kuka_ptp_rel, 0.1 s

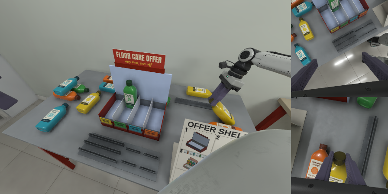R joints 100 93 -110 75 109 -83 -69, 342 -588 138, 6 29 -95, 75 -65 -15, 32. L joints 113 38 -77 88 112 -102 -9, 469 139 438, 10 -24 -97, -92 -38 0, 128. Torso joints 397. Base. Head -30 43. Camera 142 -42 591, 63 -37 -68, -50 -87 0

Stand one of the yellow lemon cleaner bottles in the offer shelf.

R: PTP_REL {A1 0.35, A2 1.14, A3 0.37, A4 -0.86, A5 2.65, A6 0.11, A7 -2.16}
R: GRIP(0.0)
